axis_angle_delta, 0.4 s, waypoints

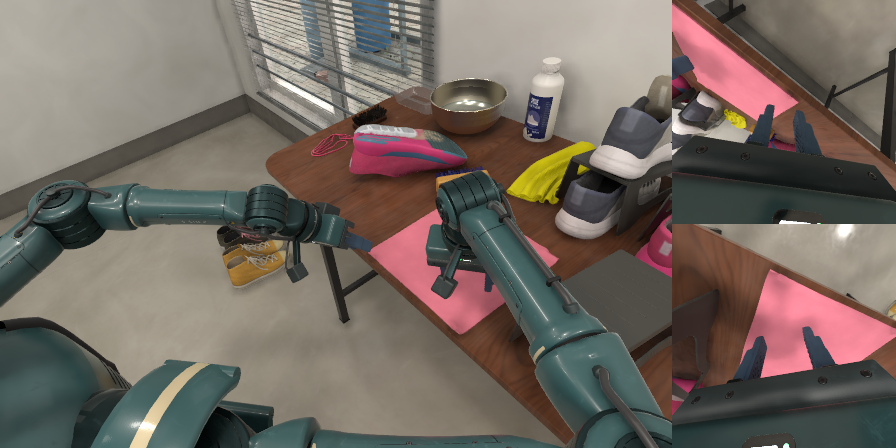R 416 -454 51, 21 -7 -98, 16 99 -3, 51. L 491 -262 53, 39 -54 -75, 47 81 -34, 28. Camera -18 -404 579, 71 25 -66, 19 -97 -16

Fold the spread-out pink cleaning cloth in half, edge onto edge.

right position: -3.1 1.8 0.1; rotation: 0.04 -0.26 -0.96 16.6; gripper: 3.6
left position: 1.6 -0.4 -0.3; rotation: 0.37 -0.76 -0.53 10.7
